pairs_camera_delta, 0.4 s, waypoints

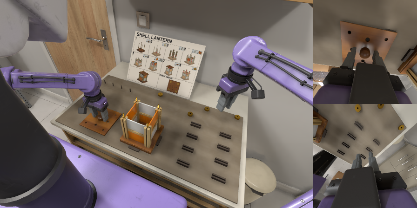R 250 6 580, -3 70 71, 90 -29 33, 24. L -271 59 759, -4 70 71, 91 31 -26, 52. Base. Camera 626, 3 -70 -71

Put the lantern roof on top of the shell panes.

R: position x=+0 y=+0 z=+0 | L: position x=+0 y=+2 z=+3 rotation rx=+0.3 ry=+0.3 rz=-0.3 grip=-40 | base forward=+0 left=+0 turn_left=+0.0
